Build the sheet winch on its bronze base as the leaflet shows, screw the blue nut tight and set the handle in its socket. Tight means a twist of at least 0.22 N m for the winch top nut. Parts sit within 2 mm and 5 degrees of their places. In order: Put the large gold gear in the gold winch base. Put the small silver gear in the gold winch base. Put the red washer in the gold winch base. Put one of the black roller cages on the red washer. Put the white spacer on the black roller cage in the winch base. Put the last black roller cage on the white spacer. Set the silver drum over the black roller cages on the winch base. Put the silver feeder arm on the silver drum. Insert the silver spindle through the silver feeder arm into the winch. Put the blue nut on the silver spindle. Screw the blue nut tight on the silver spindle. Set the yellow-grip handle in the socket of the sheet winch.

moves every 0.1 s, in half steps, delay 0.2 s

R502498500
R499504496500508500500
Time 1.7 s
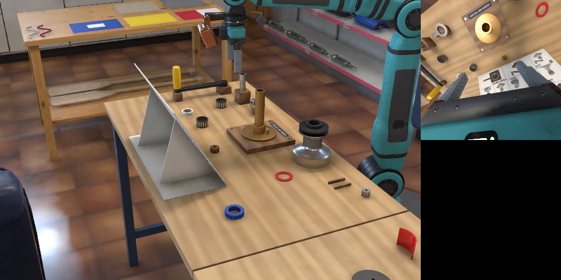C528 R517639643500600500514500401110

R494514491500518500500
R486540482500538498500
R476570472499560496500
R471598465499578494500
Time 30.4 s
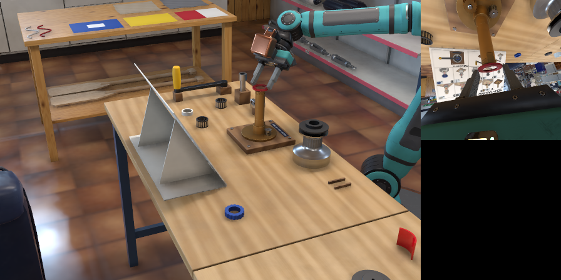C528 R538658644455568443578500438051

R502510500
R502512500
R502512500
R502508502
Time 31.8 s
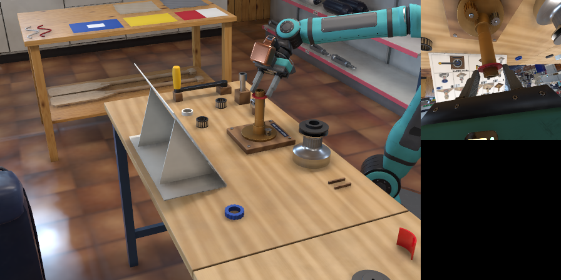C528 R538665644455568443578500438051

R502556500497500505500
R502540500493500507500
R502528502488500511500
R502522502486500511500
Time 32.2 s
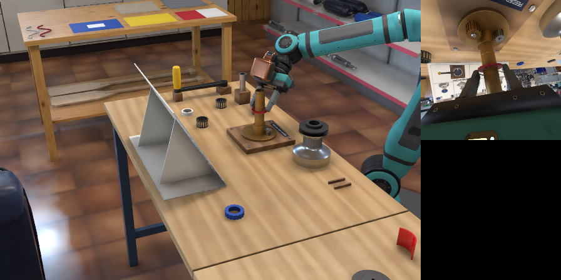C528 R538678644454567442578500438051

R502518502486500511500
R502514500486500511500
R502514500486502511500
R502514502488502511500
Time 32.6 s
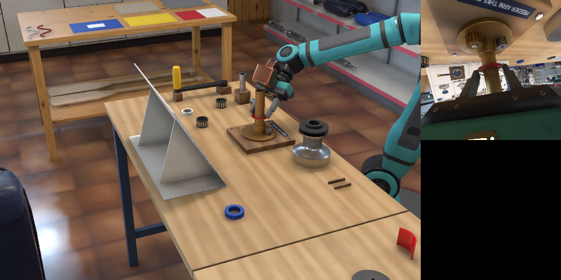C528 R538683644450559437578500438051

R500514502490500510500
R502516502491500508500
R502520500495500505500
R502522500496500503500
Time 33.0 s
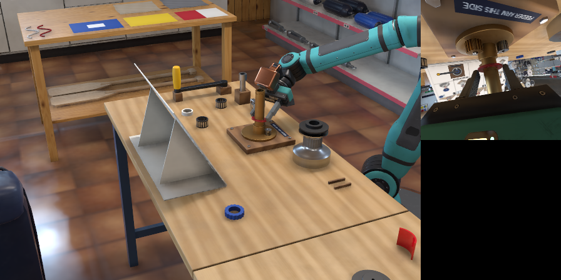C528 R538685644445549432578500437051

R500522500
hold
hold
hold
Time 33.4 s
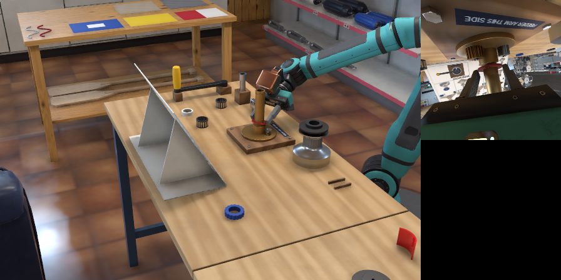C528 R538688644444545431578501437051

hold
hold
R502502500500500500515
hold
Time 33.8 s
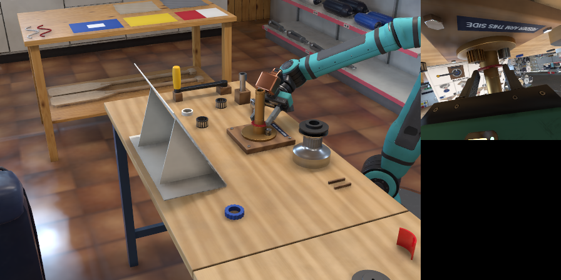C528 R538689644444546431578500437051

hold
hold
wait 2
R502480502
R502458502
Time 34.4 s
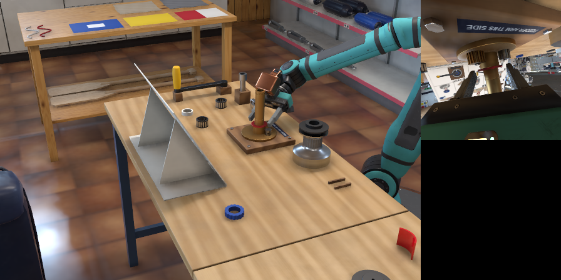C528 R538690644444546431578500437066

R502422500
R500396500
R500374500
R498364502502500500500
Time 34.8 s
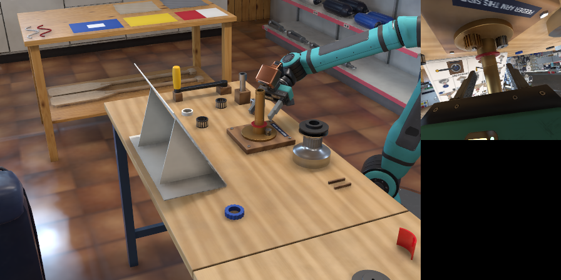C528 R538678644444546431578500437066

R485368509504502497500
R467382519507502495500
R440420536510504490500
R414460550516508487496
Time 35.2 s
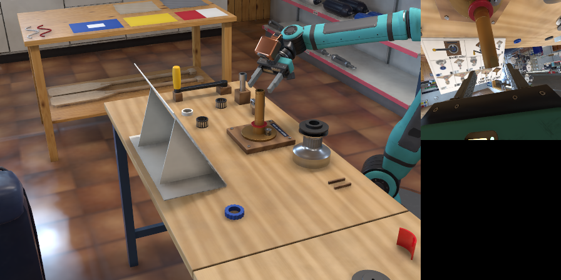C528 R537656645444548432577500437066

R396508559517512484500
R388538563519512484500
R390562562517514484500
R394572560515514485500
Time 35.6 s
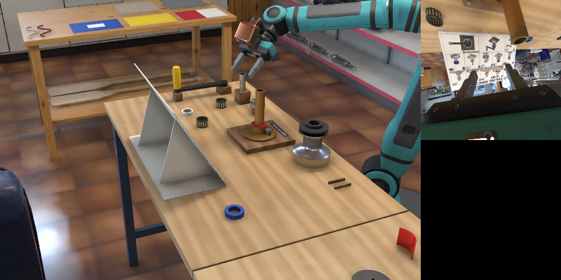C528 R520651654446559440574500433062

R403576554514514487500
R412574548512514489500
R427566541509512492500
R443556532507510495500
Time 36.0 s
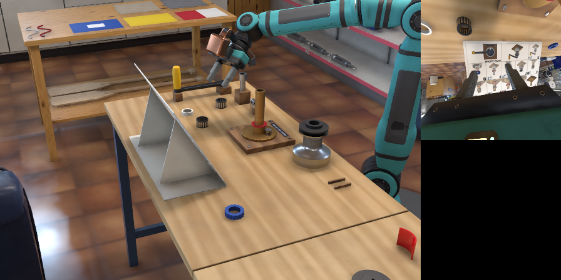C528 R500664665448570451568499427062

R461542520505508497500
R478528511
R493514504
hold
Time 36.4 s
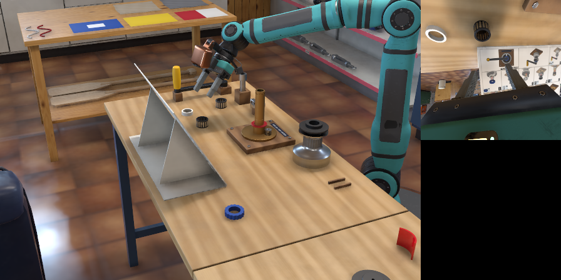C528 R490675671448574457564500423062

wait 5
R502496498
hold
hold
hold
R502518500
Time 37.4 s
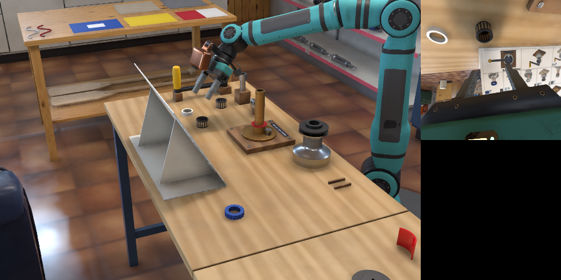C528 R489676671448574458563500423062

R502540500
R500572500
R500590500
R500592500
R502576500
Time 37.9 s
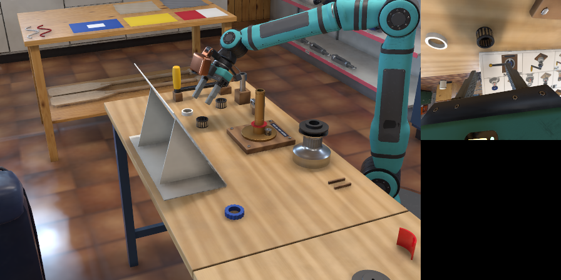C528 R489683671448574457563500423062

R504552499
R504532497
R502514498
R502504498
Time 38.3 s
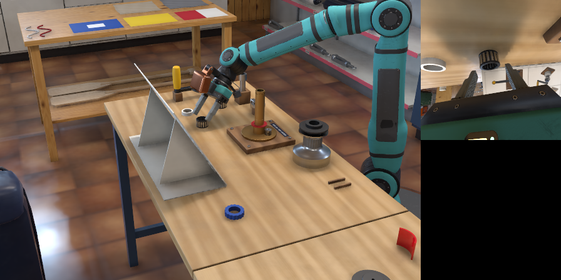C528 R489698671448574457564500423062

hold
R502498500500500500460
R502496500500500500460
R502496500500500500460
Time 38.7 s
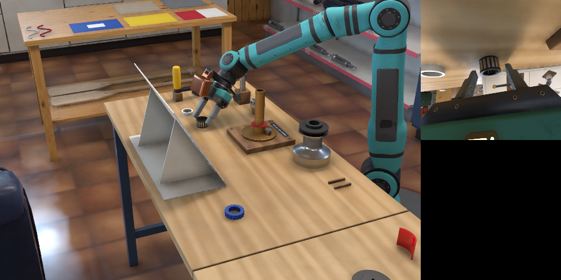C528 R489700671448574457563500423062

R502496500500500500490
R502498500500500500490
R502498500500500500490
hold
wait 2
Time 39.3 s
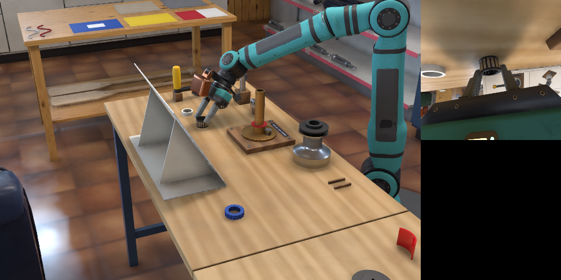C528 R489700671448574457563500423043

hold
R507478495
R516456489
R537424479
R553404469
R568386460
R575380457
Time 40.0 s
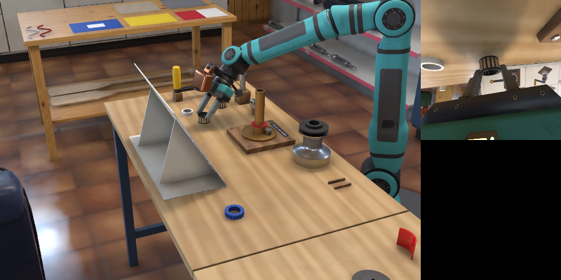C528 R491694670448574457563500423043

R581378455
R583380455
R588386452
R594394449
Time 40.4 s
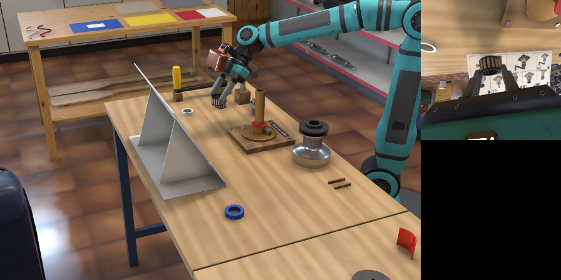C528 R505672662448574458563500423043

R601412443
R603434441
R593468443
R578498452
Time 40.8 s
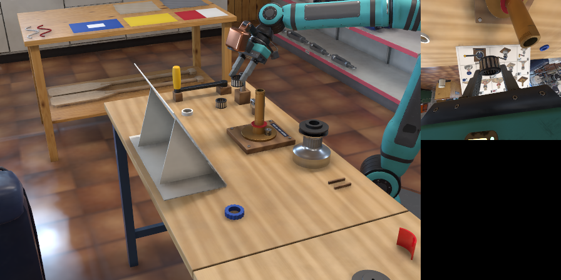C528 R524651652448574458563500422043

R551520470
R527524484
R509516496
R504506499
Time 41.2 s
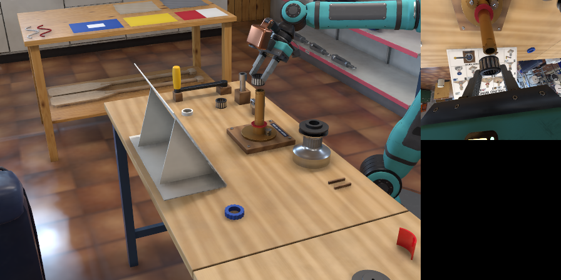C528 R537651644448574458563500423043

hold
hold
hold
hold
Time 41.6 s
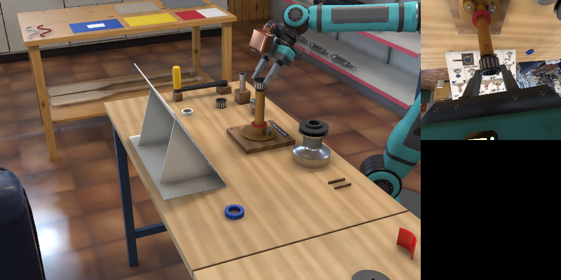C528 R538653643448574457563500423043

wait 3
R501506504
R501512504
R501518504
R500516502
R500516502
R502516502
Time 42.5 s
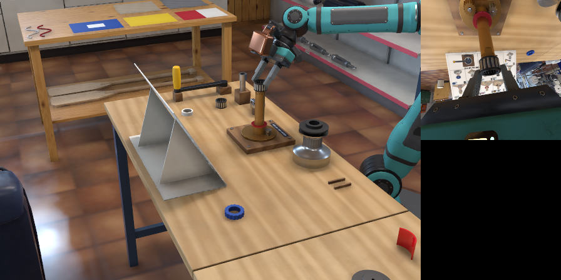C528 R537656644448574457563500423043

R502510502
hold
hold
hold
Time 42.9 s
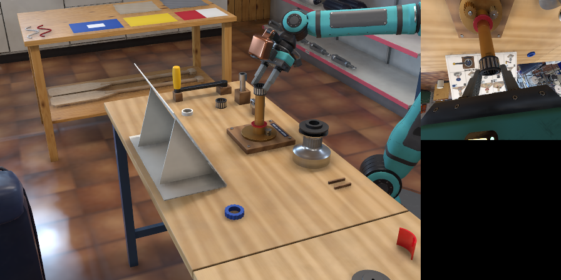C528 R537658644448574457563500423043

R502518502
R502540502
R502566502
R502578502
R502586502
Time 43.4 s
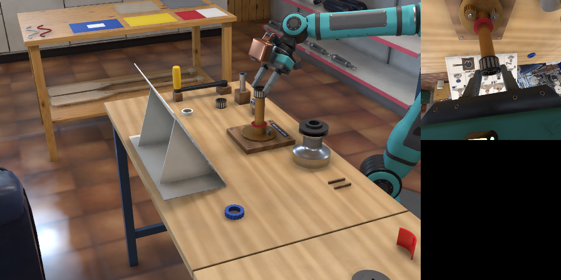C528 R537662644448574457564500423043

R502584502
R502568502
R502550502
R502532502
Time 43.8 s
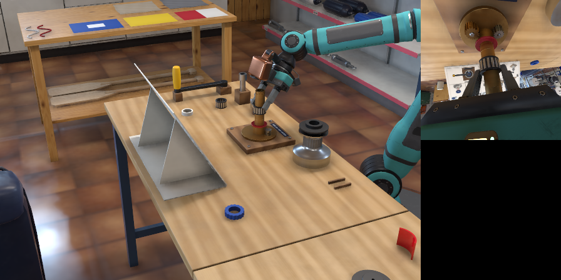C528 R537679644448574457564500423043

R500520502
hold
hold
hold
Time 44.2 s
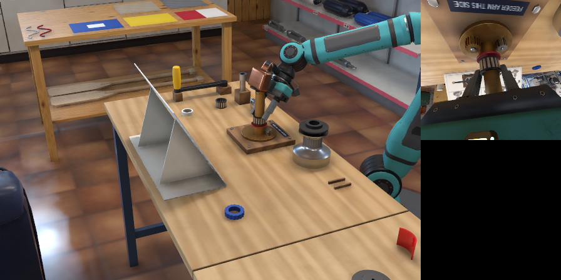C528 R537685644448574457564500423043

R502500502502500500514
R502500502502500500513
hold
hold
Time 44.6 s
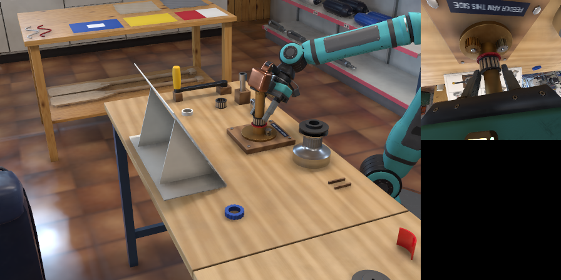C528 R537685644448574457564500423057

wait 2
R502482500
R502460500
R502422500
R500394500
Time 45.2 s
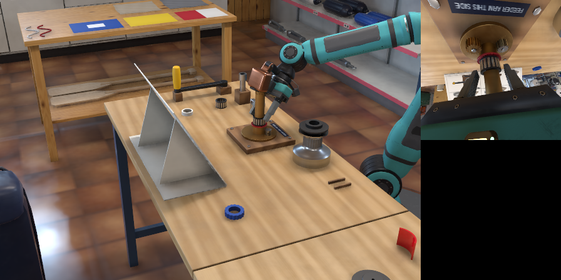C528 R537684644448574458563500423056

R500374502
R495372505
R477390517503500495500
R453420532508500490500
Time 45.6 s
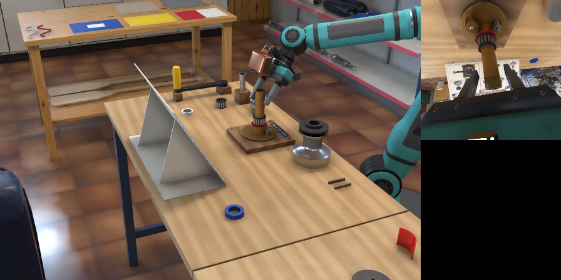C528 R537667644448575458563500423056

R425466554513500483500
R408504571516500478500
R402540581518500476500
R404558582520502476504
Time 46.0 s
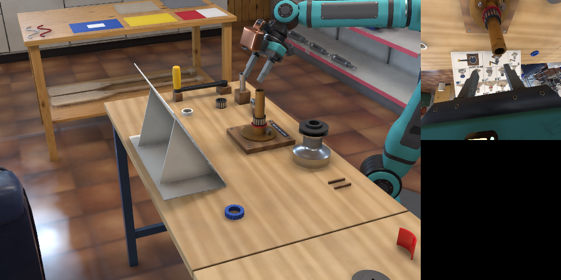C528 R530651649452579462563501423056

R410570581520502476500
R414576580520500476500
R416580580520500476500
R418582579520500478500
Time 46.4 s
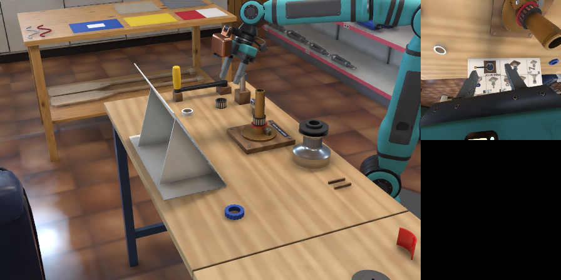C528 R509663666468591473563499422060

R420580581520500478500
R420580581520500478500
R422576579520500478500
R426568572520500478500
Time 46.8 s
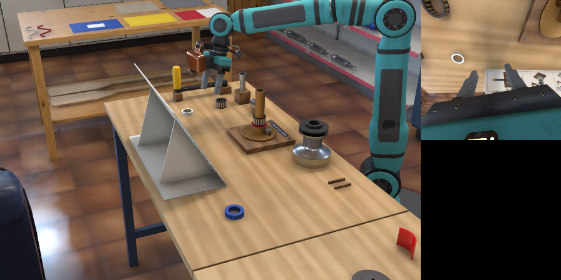C528 R495676679480597483563499423060

R437554561517500480500
R449542551515500485500
R466530535510500490500
R480520520507500495500
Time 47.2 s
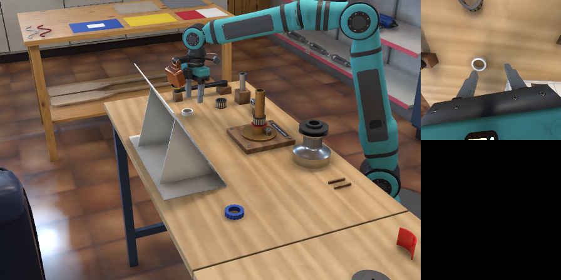C528 R480691694496600496563499422060

R491510508
hold
hold
hold
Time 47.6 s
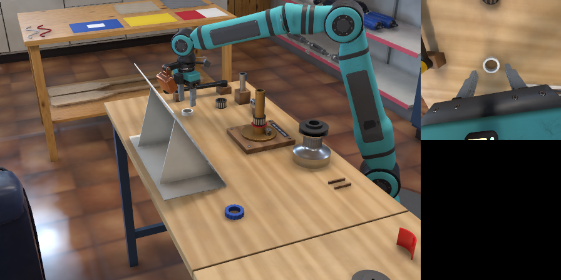C528 R475695698500600500563500422060

hold
hold
R502496498
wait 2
R501518496
R501538494
R501544494
R502534498
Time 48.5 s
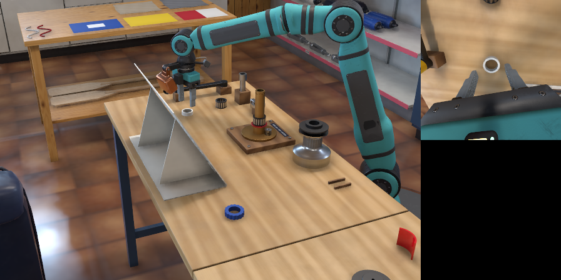C528 R475696698500600500563500422060

R502518498
hold
R502498498
hold
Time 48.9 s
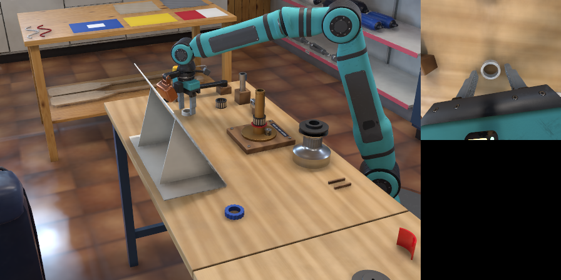C528 R475703698500600500563500422060

R502496500500500500460
R502496500500500500460
R502496500500500500460
R502496498500500500490
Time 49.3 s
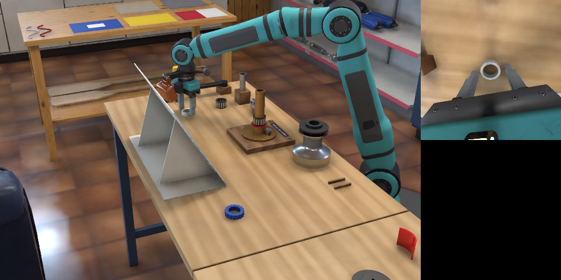C528 R475703698500600500563500422042

R502498498500500500490
R502498498502500500490
hold
hold
hold
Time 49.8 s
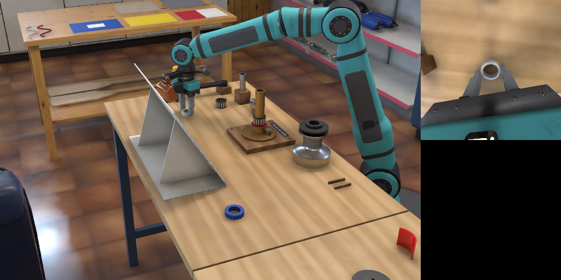C528 R475703697500600500563500422041

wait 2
R509478494
R518456486
R539424470
R560406453
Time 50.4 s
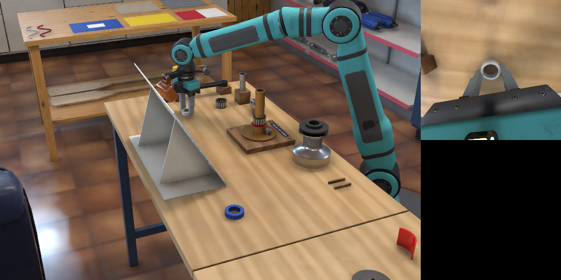C528 R476702697500600500563500422041

R580392439
R588392430
R593398425
R596402420
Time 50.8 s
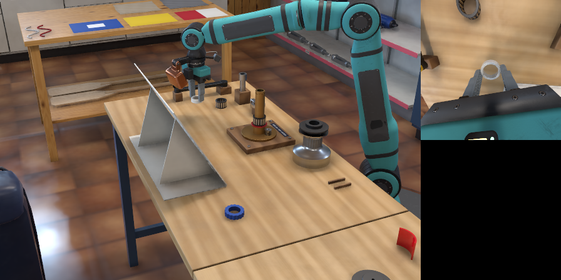C528 R487684688500600501563501422041

R600408417
R603414412
R605424410
R606430406
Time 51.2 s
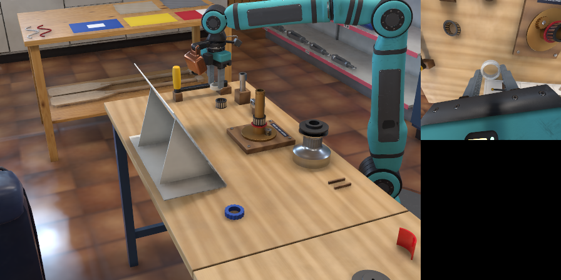C528 R505667674500600501563501422041

R607442403
R605454404
R591474415
R576494430
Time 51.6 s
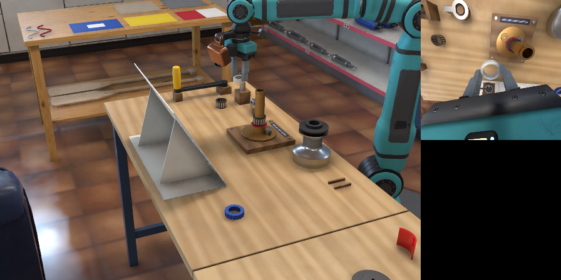C528 R525655657500600501563501422041

R550512453
R529522474
hold
R503508495498500500500
